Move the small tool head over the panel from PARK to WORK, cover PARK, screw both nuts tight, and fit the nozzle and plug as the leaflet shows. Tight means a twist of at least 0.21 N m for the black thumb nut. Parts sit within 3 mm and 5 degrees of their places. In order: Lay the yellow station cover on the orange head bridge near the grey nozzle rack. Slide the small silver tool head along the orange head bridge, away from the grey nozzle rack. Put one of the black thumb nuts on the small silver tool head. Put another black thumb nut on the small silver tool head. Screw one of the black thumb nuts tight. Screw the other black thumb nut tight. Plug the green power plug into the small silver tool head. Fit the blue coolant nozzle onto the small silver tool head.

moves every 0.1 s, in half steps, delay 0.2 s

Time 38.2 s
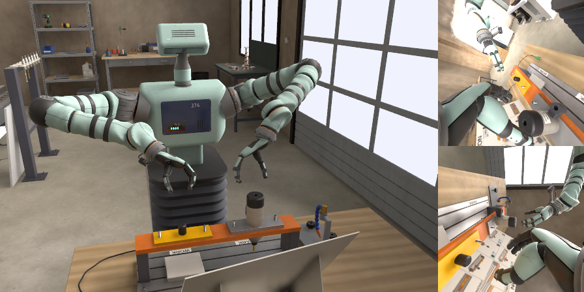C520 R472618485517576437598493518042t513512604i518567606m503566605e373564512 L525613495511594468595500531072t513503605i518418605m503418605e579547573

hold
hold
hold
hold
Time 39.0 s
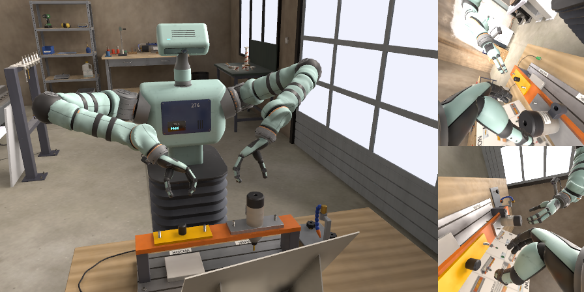C520 R472620485513580442599495515042t513512604i518567606m503566605e374562512 L524612495511594468595500531072t513503605i518418605m503418605e579546573

R502512500513506505500
R505526497527512510500
R505524495527512510500
R503518497521510508500
hold
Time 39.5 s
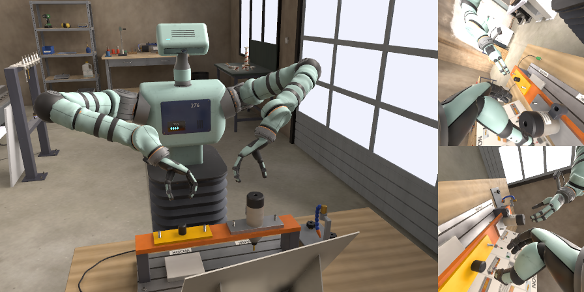C520 R473624485507587452600498509042t513512604i518567606m503566605e379560510 L524612495511594468595500531072t513503605i518418605m503418606e579546573

R500500502
hold
hold
hold
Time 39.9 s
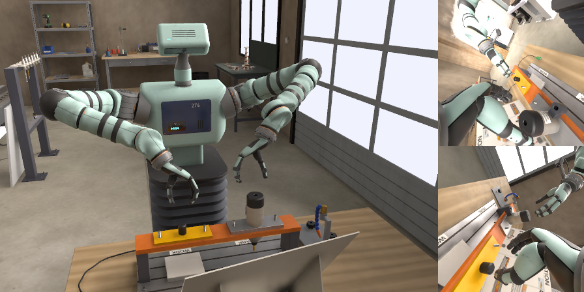C520 R473626484502590457600500506042t513512604i518567606m503566605e381559509 L524613495511594468595500531072t513503605i518418605m503418605e579546573

L505494503498498500500
L520486504498494500500
L535472507498490498500
L552458513497484497500
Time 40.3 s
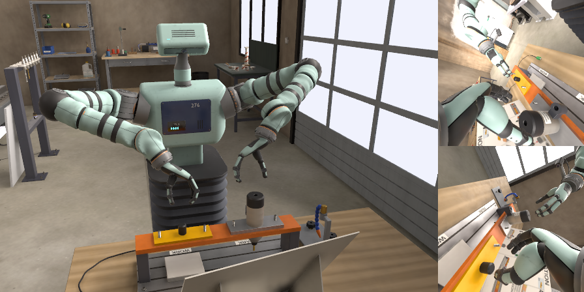C520 R473626484502590457600500506042t513512604i518567606m503566605e381559509 L525612496511594468595500533072t513503605i518418605m503418606e580546575

L570448519494476499500
L582440528496472501500e525482575
L588436537495468505500e527488585
L587436545493464513500e531504594
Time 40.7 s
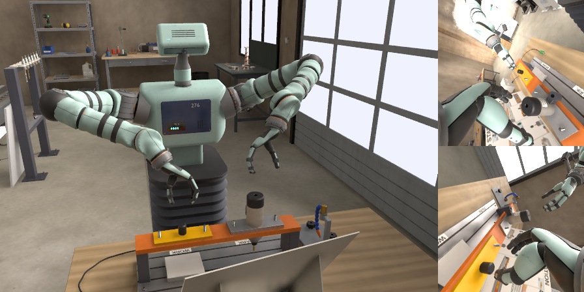C520 R473626484502590457600500506042t513512604i518567606m503566605e381559509 L539603499517593467589500546072t513503605i518418605m503418605e585542588

L581440554494464519500e534522599
L569450562494464527500e536546600
L548464561494468538500
L523480554494476546500e534594571
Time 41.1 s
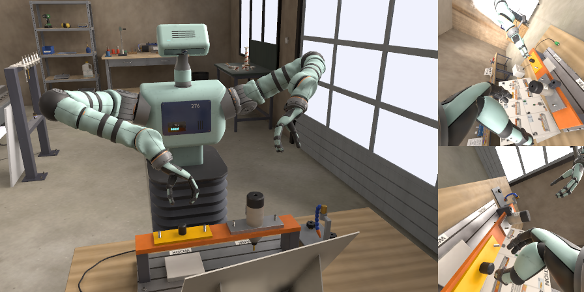C520 R473626484502590457600500506042t513512604i518567606m503566605e381560509 L557590509514593466573513567072t513503605i518418605m503418605e592548610

L507498542493490542500e533620548
L512526521490504520500e527638518
Re498500500 L520552494496508501500e517630479
L508566473503512495500e508616444
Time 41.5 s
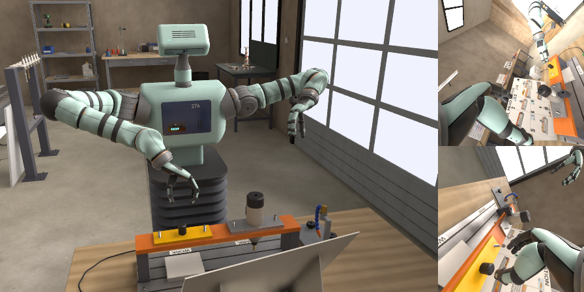C520 R473626484502590457600500506042t513512604i518567606m503566605e381559509 L562588520492591460556537574072t513503605i518418605m503418605e599573622

L478566461508518493500e499602420
L451560453508524490500e490588402
L429550450507528485500e480568390
L413538449506530481500e472550384
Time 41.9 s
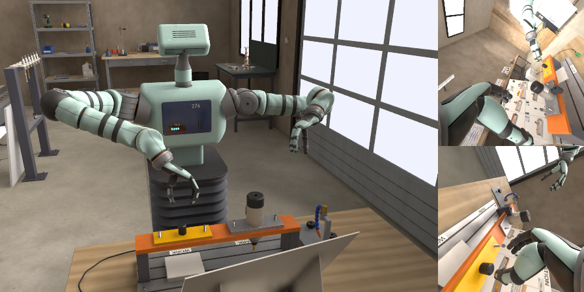C520 R473626484502590457600500506042t513512604i518567606m503566605e381560509 L561603513491593464566533568072t513503605i518418605m503418605e599596605

L406526453503532478500e465532384
L406518462501532476500e462518392
L411512469499528475500e460508401
L421504475497524475500e461498416
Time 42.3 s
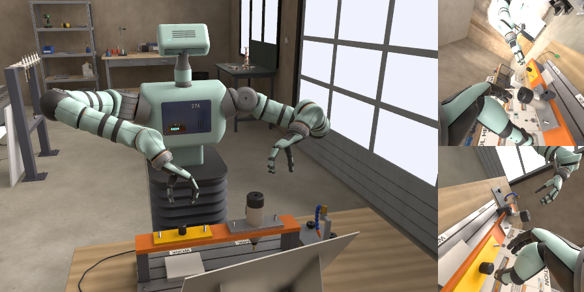C520 R473626484502590457600500506042t513512604i518567606m503566605e381560509 L543612501497595470584519551072t513503605i518418605m503418605e593604581

L436498482496520479500e465494433
L453496488497516485500e472494451
L471498494498510489500
L486496499499506494500
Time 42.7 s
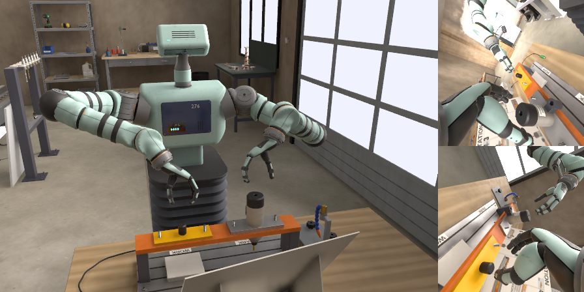C520 R473626484502590457600500506042t513512604i518567606m503566605e381560509 L527613495509595469594503535072t513503605i518418605m503418605e585603565

hold
hold
L500498502
hold
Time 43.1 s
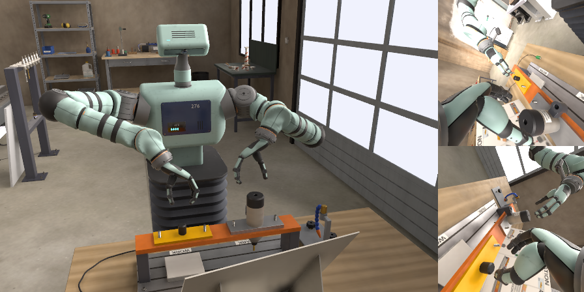C520 R473626484502590457600500506042t513512604i518567606m503566605e381560509 L525613494511594468595499531072t513503605i518418605m503418605e584602563

R498506498 L500504500
R498522489 L501520494
R499534484 L502536488
R500542480 L505544487
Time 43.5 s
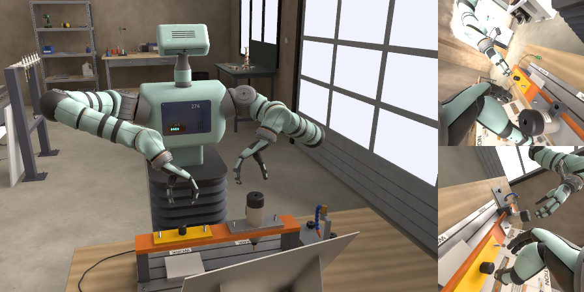C520 R473628483502590457600500506042t513512604i518567606m503566605e381561509 L525614494511594468595500531072t513503605i518418605m503418605e584604564

R498542479 L505542487
R499538484500500500500 L502536488
R499532487 L502532492
R499528487 L502530492
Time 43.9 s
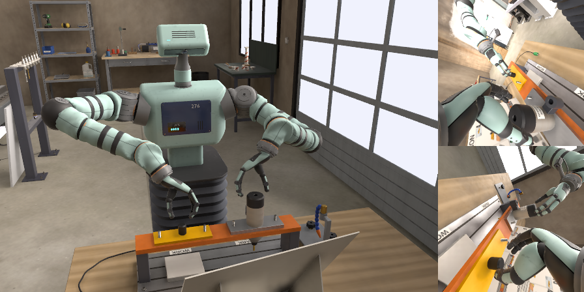C520 R473637478502591458600500506042t513512604i518567606m503566605e383568507 L526624490511594468595500531072t513503605i518418605m503418605e582610565

R500524490 L501522494
L500510498
hold
hold
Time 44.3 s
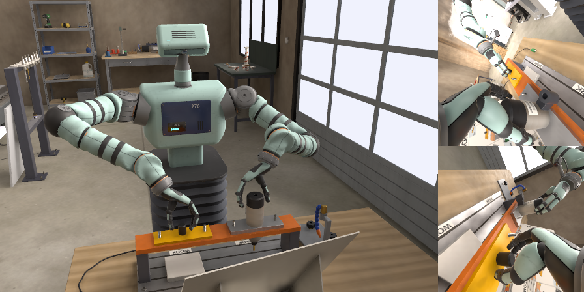C520 R473644476502591458600500506042t513512604i518567606m503566605e385571506 L526630489511594468595500531072t513503605i518418605m503418605e581613565

hold
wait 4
Rt500506500i500494500m500494500 Lt500496500i500505500m500505500
Rt500512500i500488500m500489500 Lt500490500i500511500m500511500
Rt500512500i500487500m500488500 Lt500490500i500512500m500512500
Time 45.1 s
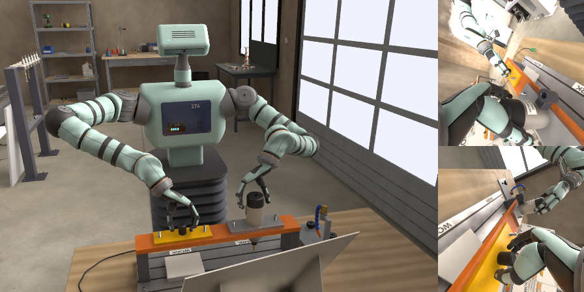C520 R473643476502591458600500506042t513512604i518567606m503566605e384571506 L526630489511594468595500531072t513503605i518419605m503418605e581613565

Rt500511500m500489500 Lt500491500i500511500m500512500
Rt500503500i500498500m500494500 Lt500491500i500512500m500512500
Ri500495498m500499499 Lt500491500i500511500m500512500
Rt500507497i500491497m500499498 Lt500493499i500505499m500503499
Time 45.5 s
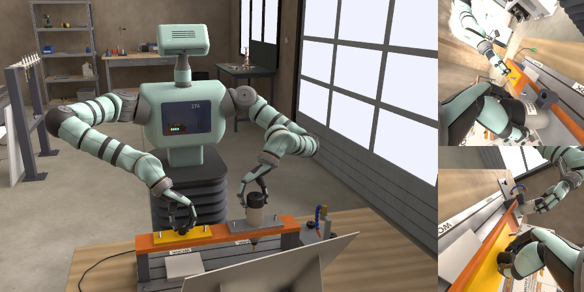C520 R473643476502591458600500506019t513523605i518556606m503554606e384571506 L526630489511594468595500531049t513493605i518431605m503431606e581613565

Rt501512496i499489497m500497498 Lt502471494i499517496m500508497
Rt501513496i499489497 Lt504452482i499529490m501515494
Ri499489497m500496499 Lt505449478i499533488m501518493
Rt501513496 Lt505448476i499537486m501522493
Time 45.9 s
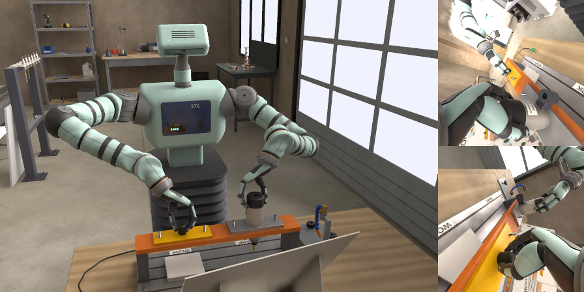C520 R473643476502591458600500506018t513524604i518555605m503554605e384571506 L526630488511594468595500531045t513491605i518434605m503433606e581613565

Rt501514496
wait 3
Lt507449475m501522492
hold
Lt506449475
hold
Lt505449476
hold
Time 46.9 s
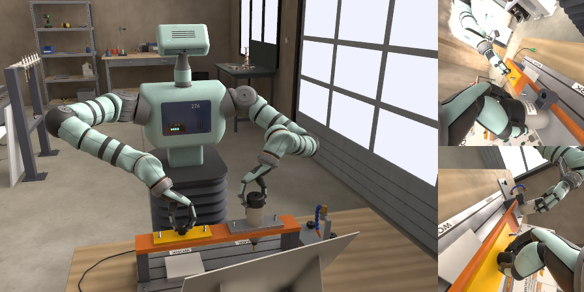C520 R473643476502591458600500506017t513524604i518554605m503553605e384571506 L526630489511594468595500531044t513490605i517434605m503433606e581613565

hold
hold
hold
Rt502514496i499488496
hold
hold
Ri500491497
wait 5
R500484502 L500478502e497498495
R500470502 L500460502
R499464504 L497448503
R499462506 L497442505
R496460507e505468503 L499456506
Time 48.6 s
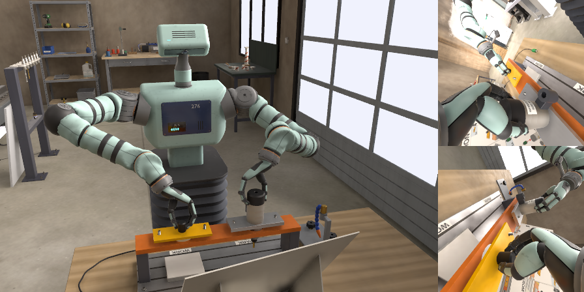C520 R473638475502591458600501506017t514524604i518555605m503553605e384568506 L526624488511594468595500531044t514490605i517434605m503433606e581610564

R497464505
R499478504
hold
R499496504 L497490503
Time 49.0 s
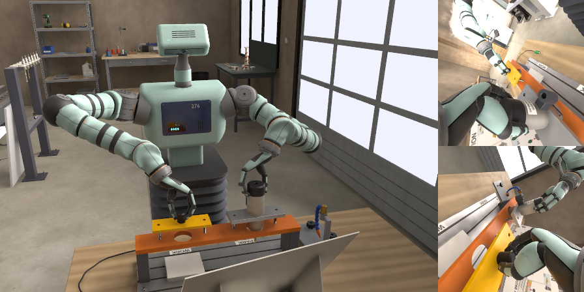C520 R473633476502591458600500506017t514524604i518555605m503553605e384562507 L527621488511594468595500531044t514490605i517434605m503434606e582608563

hold
hold
hold
hold
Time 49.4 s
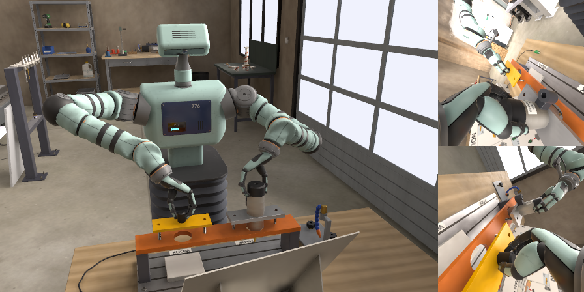C520 R473633475502591458600500506017t514524604i518555605m503553605e384562507 L527621488511594468595500531044t514490605i517434605m503434606e582608563

R497496505
hold
hold
hold
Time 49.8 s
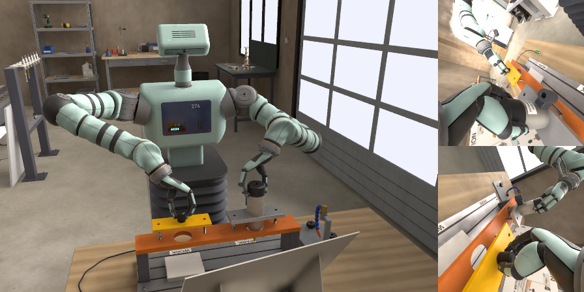C520 R473633476502591458600500506017t514524604i518555605m503553605e384562507 L527621488511594468595500531044t514490605i517434605m503434606e582608563

R480482516 L497464505
R460470526 L497434505
R433476537 L493406505
R410488546 L485394503
